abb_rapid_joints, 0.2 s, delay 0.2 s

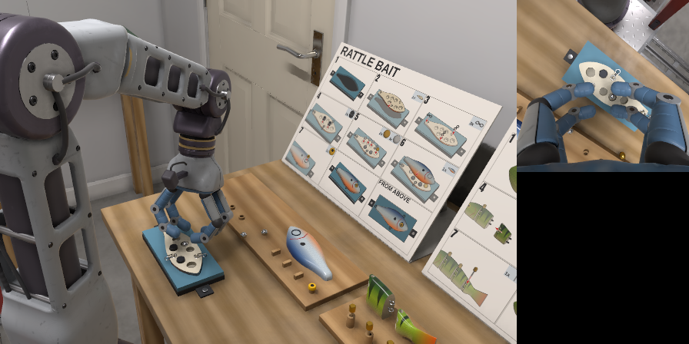R joints -37 -6 124 0 78 -91, 539 166 49, -21 -17 -96, -63 78 0, 21, tips 18 -18 131, 18 18 130, -18 18 130, -18 -18 130. Torso joints 175. Camera 292 -506 589, 43 75 -50, 87 -49 0
MoveAbsJ [-37.2,-6.1,124.1,-0.3,77.8,-91.4], vmax, fine, tool0;
g_MoveTo 20.5;
Set_thumb [18.4,-18.2,130.5];
Set_index [18.4,18.3,130.2];
Set_middle [-18.4,17.9,130.5];
Set_ring [-18.4,-18.3,130.4];
Set_torso [175.3];

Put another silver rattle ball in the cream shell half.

MoveAbsJ [-28.6,2.0,115.7,2.1,83.3,-84.9], vmax, fine, tool0;
g_MoveTo 20.2;
Set_thumb [18.4,-18.5,130.3];
Set_index [18.4,18.5,130.2];
Set_middle [-18.4,18.6,130.5];
Set_ring [-18.4,-18.0,130.4];
